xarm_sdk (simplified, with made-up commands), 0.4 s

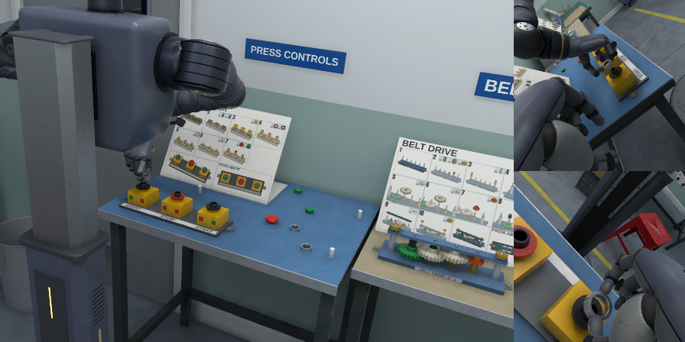R 335 92 87, 1 0 -100, -98 -19 -1, 16, tips 16 25 107, 18 67 108, 6 45 63, -10 42 56, -22 42 51. L 398 359 171, -5 -26 -97, 16 95 -26, 19, tips 15 -23 125, 15 -70 125, 6 -43 74, -10 -41 66, -22 -39 59. Camera -843 -676 700, 88 30 -38, 36 -93 8
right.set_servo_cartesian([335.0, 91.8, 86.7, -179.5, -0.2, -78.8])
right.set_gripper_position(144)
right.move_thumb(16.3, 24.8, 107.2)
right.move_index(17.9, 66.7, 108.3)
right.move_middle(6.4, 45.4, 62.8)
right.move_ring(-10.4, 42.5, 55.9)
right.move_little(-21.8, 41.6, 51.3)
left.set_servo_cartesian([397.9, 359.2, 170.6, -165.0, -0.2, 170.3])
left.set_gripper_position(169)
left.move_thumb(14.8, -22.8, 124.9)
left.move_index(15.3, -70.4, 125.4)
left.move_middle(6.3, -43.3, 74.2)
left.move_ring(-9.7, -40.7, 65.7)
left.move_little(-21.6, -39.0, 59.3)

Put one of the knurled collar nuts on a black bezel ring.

right.set_servo_cartesian([332.9, 98.1, 77.0, -179.1, -0.2, -74.8])
right.set_gripper_position(11)
right.move_thumb(16.9, 33.6, 103.4)
right.move_index(19.6, 55.8, 103.5)
right.move_ring(-10.2, 42.4, 55.9)
right.move_little(-21.1, 40.7, 52.2)
left.set_servo_cartesian([398.0, 359.2, 170.8, -165.0, -0.1, 170.3])
left.set_gripper_position(170)
left.move_thumb(14.9, -22.9, 125.0)
left.move_index(15.2, -69.8, 125.4)
left.move_middle(6.2, -43.4, 74.4)
left.move_ring(-9.7, -40.5, 65.1)
left.move_little(-21.3, -39.2, 58.6)
